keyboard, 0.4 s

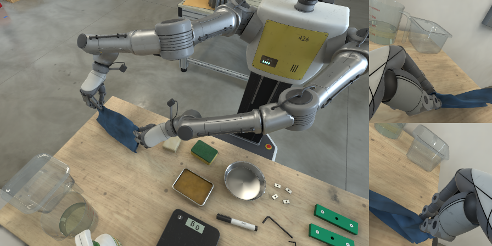R -355 655 575, -7 99 -9, -55 -12 -83, 0, tips 17 42 135, 26 53 135, 6 54 135, -11 52 132. L -182 674 456, -66 57 50, 62 3 78, 0, tips 17 -42 135, 18 -56 136, 7 -48 68, -11 -46 60. Camera 759, 1 80 60, 100 -1 0

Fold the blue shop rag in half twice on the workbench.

R> d26 f37 w39 k6 j4 L> d22 f26 w32 k3 l1
